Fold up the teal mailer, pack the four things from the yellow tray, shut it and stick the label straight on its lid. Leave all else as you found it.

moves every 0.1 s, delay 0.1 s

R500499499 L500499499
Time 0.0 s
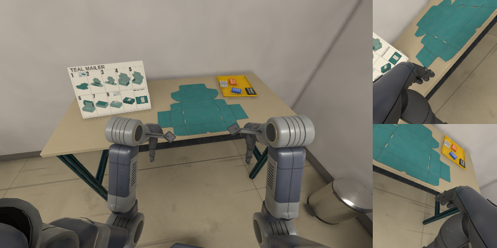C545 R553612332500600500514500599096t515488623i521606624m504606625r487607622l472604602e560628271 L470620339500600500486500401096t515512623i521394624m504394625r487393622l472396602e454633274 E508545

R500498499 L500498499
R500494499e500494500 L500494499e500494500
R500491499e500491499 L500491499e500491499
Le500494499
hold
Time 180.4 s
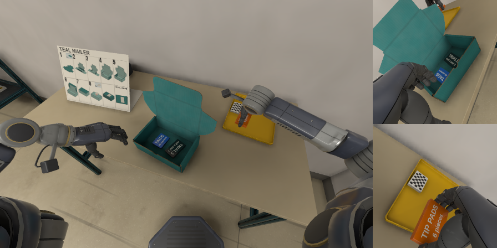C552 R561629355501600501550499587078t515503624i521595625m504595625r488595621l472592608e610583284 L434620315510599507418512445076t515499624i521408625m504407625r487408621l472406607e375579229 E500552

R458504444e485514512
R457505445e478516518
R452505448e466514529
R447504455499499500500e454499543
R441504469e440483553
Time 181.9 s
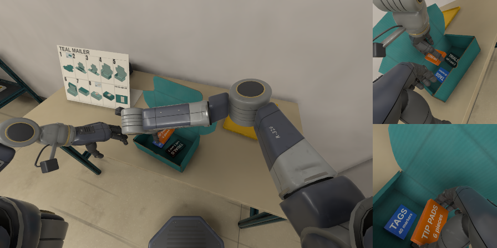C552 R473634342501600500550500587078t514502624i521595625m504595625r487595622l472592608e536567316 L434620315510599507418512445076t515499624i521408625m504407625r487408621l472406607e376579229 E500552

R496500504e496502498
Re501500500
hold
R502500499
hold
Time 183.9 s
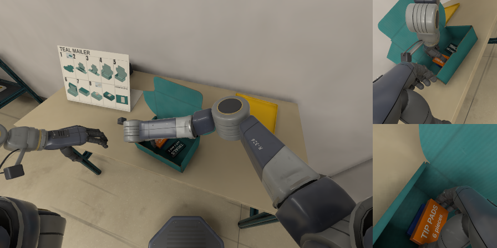C552 R469653346501600500549500587078t515502624i521595625m504595625r487595622l472592608e530577313 L416620312510599507418513445076t515499624i521408625m504407625r487407621l472406607e378580221 E500552

R502504499t500510500i500494501m500497500r500499500 L501499499e499498502
Rt500499500i500501500m500501500r500501500l500501500
Rt500498500i500502500m500502500r500502500l500502499
Rt500498500i500503500m500503500r500503500l500503499
Rt500498500i500504500m500504500r500504500l500505498
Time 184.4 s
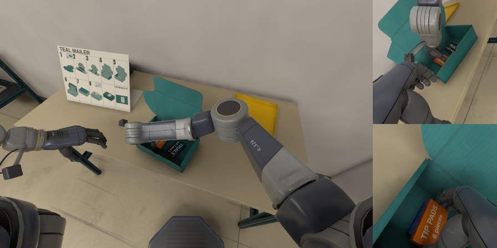C552 R469655346500600500549500587084t515499624i521597625m504597625r487597622l472592608e529578312 L416620312510599507418512445076t515499624i521408625m504407625r487407621l472406607e378580221 E500552

Rt500490499i500507499m500509500r500509500l500507497
Rt500492499m500506500r500505500l500508496
Ri500502500m500502500
Rt500499500
hold
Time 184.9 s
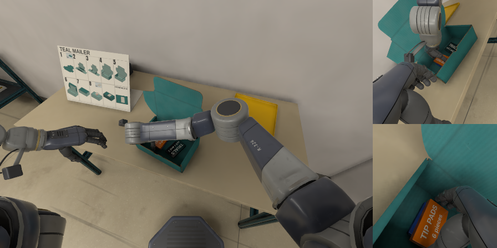C552 R469655346500600500549500587096t515490623i521605625m504604625r487604622l473600605e529578312 L416620312510599507418512445076t515499624i521408625m504407625r487407621l472406607e378580221 E500552

hold
R501500499t500501500
hold
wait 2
R501486499
R501471499
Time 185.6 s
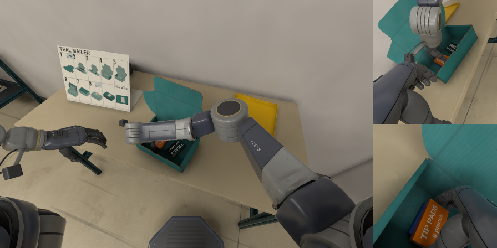C552 R469655346500600500549500587096t515490623i521604625m504604626r487604622l473601604e529578312 L416620312510599507418512445076t515499624i521408625m504407625r487407621l472406607e378580221 E500552

R502459498
R507454495e512476507
R527465486499500501500e529480510
R547482475498499501500e548489510
R559492469498499501500e557494507
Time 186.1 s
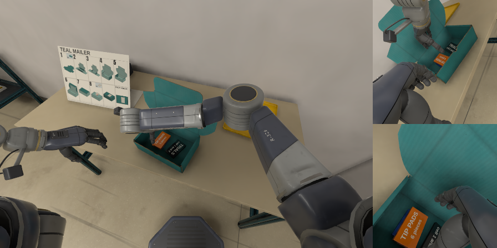C552 R474636343500600500549500587096t515490623i521604625m504604626r487604622l473601604e538568316 L416621312510599507418512445076t515499624i521408625m504407625r487407621l472406607e379580221 E500552

R562496468498500501500e558498501
R562499467498500501500e559498496
R562499468498500501500e558497490 L500500499500500500500
R564499471498500501500e562497483
R565498475498499501500e566490476
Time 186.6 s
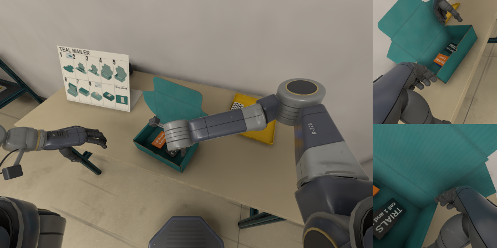C552 R507633326497600498548504587096t515490623i521604625m504604626r487604622l473601604e570566316 L416621312510599507418512445076t515499624i521408625m504407625r487407621l472406607e378580221 E500552

R567499483498499501500e569486465
R568498492e571482453
R567497505e564476444
R564497518499500500500e552476440
R556496532500500500500e535479450 L500499499
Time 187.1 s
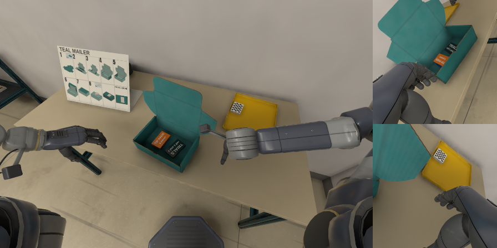C552 R543632320495600495547506588096t515490623i521604625m504604626r487604622l473601604e607557293 L416620312510599507418512445076t515499624i521408625m504407625r487407621l472406607e378580221 E500552

R547496544e517486469
R537496555501500499500e505493490
R527496561502500499500e495499508
R518496565502500499500e488503521
R512496566502501498500e482506529
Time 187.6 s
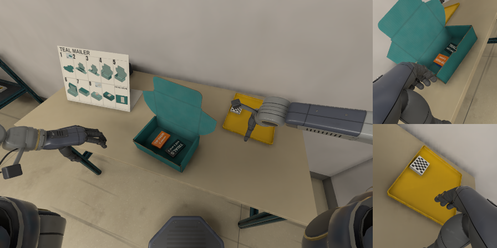C552 R567630347496600496547506588096t515490623i521604625m504604626r487604622l473601604e616550280 L416620312510599507418512445076t515499624i521408625m504407625r487407621l472406607e377580221 E500552

R507497566502501498500e477508533
R504498566502501499500e472511535
R503498566502501498500e468514535
R503497564502500498500e463517536
R502498555502500499500e464514529
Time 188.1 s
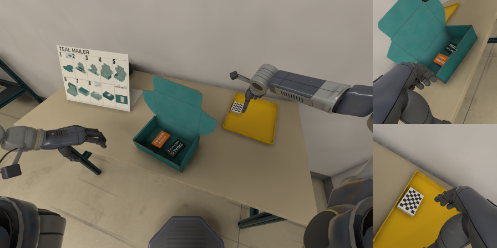C552 R573628384498600498548502588096t515490623i521604625m504604626r487604622l473601604e603555298 L416620312510599507418512445076t515499624i521408625m504407625r487407621l472406607e378579221 E500552

R501500541e468513523
R500499522502500499500
hold
hold
hold
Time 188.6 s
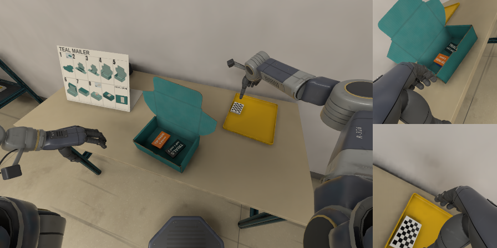C552 R574628403500600500548500588096t515490623i521604625m504604626r487604622l473601604e591560307 L416620312510599507418512445076t515499624i521408625m504407625r487407621l472406607e378580220 E500552

R499500499
hold
R499500499
R498500499
hold
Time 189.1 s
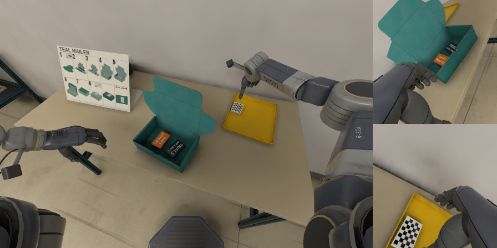C552 R573628403500600500548500588096t515490623i521604625m504604626r487604622l473601604e590560307 L416620312510599507418512445076t515499624i521408625m504407625r487407621l472406607e378580220 E500552

hold
hold
R501515499
R501532499
R500546498e491524503
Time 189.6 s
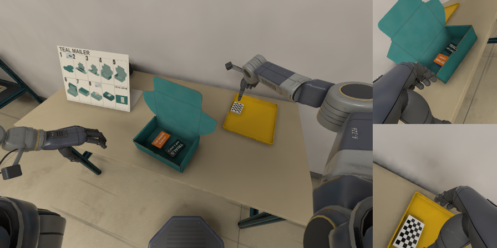C552 R573633403500600500548500588096t515490623i521604625m504604626r487604622l473601604e590562308 L416620312510599507418512445076t515499624i521408625m504407625r487407621l472406607e378580221 E500552

R500551499e487527503
R500543499e486525504
R501531498
R500520498
R500513499t500508501i500497501m500497500r500496500l500496502
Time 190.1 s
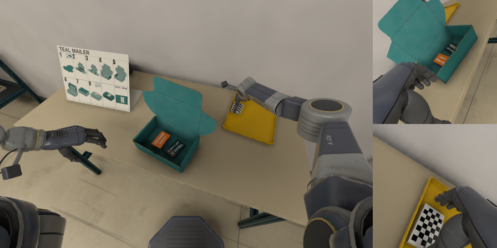C552 R573655403500600500548500588096t515490623i521604625m504604626r487604622l473601604e584575309 L416620312510599507418512445076t515499624i521408625m504407625r487407621l472406607e378580220 E500552

R500507499t500516501i500489500m500489500r500488500l500490505
Rm500489500l500490504
Rt500502500i500491499m500488500r500489500l500489503
Rt500495500i500504500m500488500r500501500l500493501
Rm500488500
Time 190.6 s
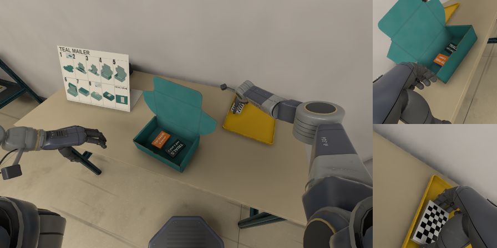C552 R573658403500600501548499588078t515500624i521593625m504593625r487592622l473587609e583577309 L416620312510599507418512445076t515499624i521408625m504407625r487407621l472406607e378580221 E500552

Rt500519500i500492500m501500500r500499500l500504500
Rt501537497i499480500m501500500
Rt502548493i499476499m500496500r501495500
Rt502541494m500490500r501495500
Ri500477499m500488499
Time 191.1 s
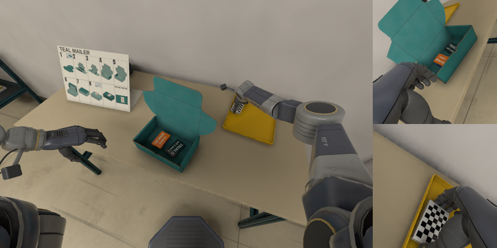C552 R573658403500600501548499588074t516504625i521593625m504593625r487593622l473589609e583577309 L416620312510599507418512445076t515499624i521408625m504407625r487407621l472406607e378580221 E500552

Rr500494500
hold
R501500499
R501496499
R501489498
R501473499
R500457499e511475499
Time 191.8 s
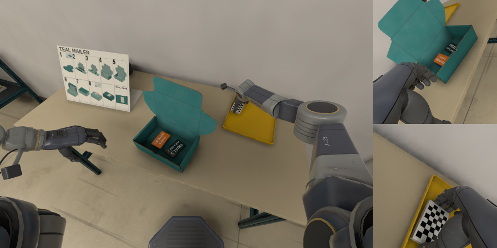C552 R573656403500600500548500588074t516504625i521592625m504593625r487592621l473588609e584576309 L416620312510599507418512445076t515499624i521408625m504407625r487407621l472406607e378580220 E500552

R499447495e514467497
R497446488
R492457470
R487472452e530474479
R484487439e528477477
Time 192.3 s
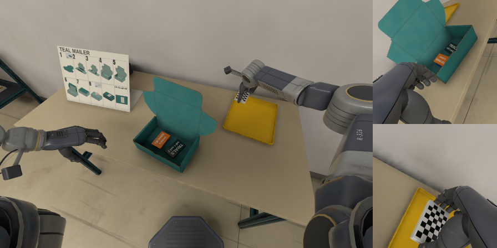C552 R571631397500600501548499588074t516504625i521592625m504593625r487592621l473588609e595560304 L416621312510599507418512445076t515499624i521408625m504407625r487407621l472406607e378580220 E500552

R482498432e525485477
R481504430e519489480
R480505430t500540493r501494500l500501500e516492482
R480505430e513497485
R480504430e508499490
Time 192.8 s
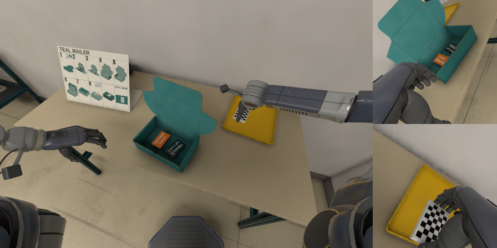C552 R560629357500600501548499588074t516504625i521592625m504593625r487592621l473589609e609551291 L416620312510599507418512445076t515499624i521408625m504407625r487407621l472406607e378580221 E500552

R478505431499501500500e502502498
R475505432e495508507
R465505439e482516523
R453505449e463525540
R442505470e443529548
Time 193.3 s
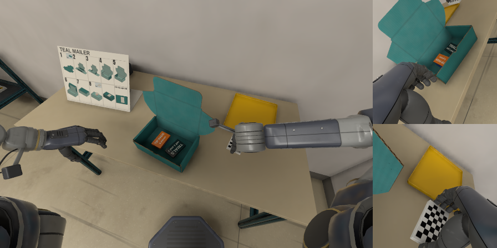C552 R546631325500600501549499587074t515504625i521592625m504593625r488592621l473589609e606554294 L416620312510599507418512445076t515499624i521408625m504407625r487407621l472406607e377580221 E500552

R433504493e430527546
R431504511e429520535
R433503522e436511524
R436501528e440507515
R439500530500500501500e446504509
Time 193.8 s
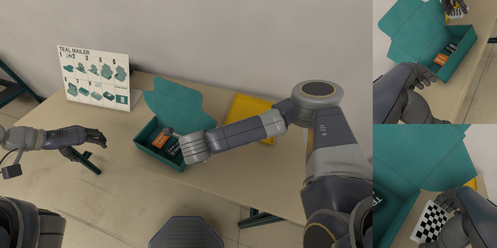C552 R512633323501600500549499587074t515504625i521592625m504593625r488592621l473589609e572565315 L416620312510599507418512445076t515499624i521408625m504407625r487407621l472406607e378579221 E500552

R448501526e453503504
R459501521e463503501
R477500512
hold
R502498500
